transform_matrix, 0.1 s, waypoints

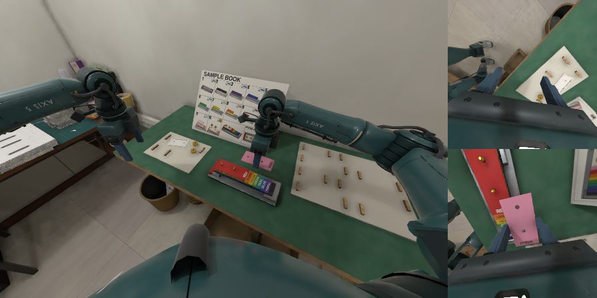R 450 -192 978, 0 0 -100, 81 -59 0, 54. L 515 224 1032, 0 0 -100, 99 -14 0, 80. Base. Camera 111 -13 1366, 72 -11 -68, -16 -99 0
right matrix: 0.590 0.808 0.000 0.450 0.808 -0.590 0.004 -0.192 0.003 -0.002 -1.000 0.978; gripper: 0.054
left matrix: 0.143 0.990 0.003 0.515 0.990 -0.143 -0.003 0.224 -0.003 0.003 -1.000 1.032; gripper: 0.080
base: 0.000 0.000 0.000

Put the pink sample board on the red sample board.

right matrix: 0.581 0.814 0.000 0.461 0.814 -0.581 -0.001 -0.118 -0.001 0.001 -1.000 0.983; gripper: 0.044
left matrix: 0.143 0.990 0.003 0.516 0.990 -0.143 -0.004 0.223 -0.004 0.003 -1.000 1.032
